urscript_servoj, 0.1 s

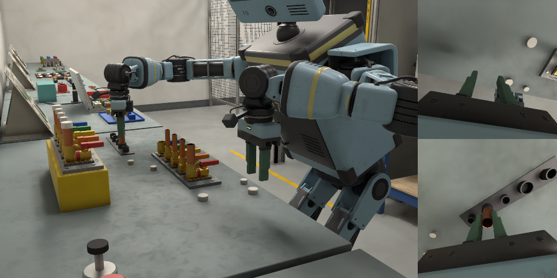R joints 113 50 -83 84 -94 93 -127, 576 -339 60, 0 -1 -100, -33 -94 0, 21. L joints 110 69 -76 126 -88 97 57, 406 316 90, 0 0 -100, 2 -100 0, 44. Torso joints 391. Base. Camera 877 1118 408, -39 -89 -25, -91 40 -1
servoj([1.9728, 0.8658, -1.4461, 1.4705, -1.6399, 1.6228, -2.2080]) # right
rq_move(206) # right
servoj([1.9240, 1.2118, -1.3222, 2.1971, -1.5396, 1.6910, 0.9973]) # left
rq_move(154) # left
set_torso([0.391])
set_base([0.000, 0.000, 0.0000])

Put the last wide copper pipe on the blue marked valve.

servoj([1.9896, 0.8655, -1.4385, 1.4710, -1.6314, 1.6441, -2.2072]) # right
rq_move(219) # right
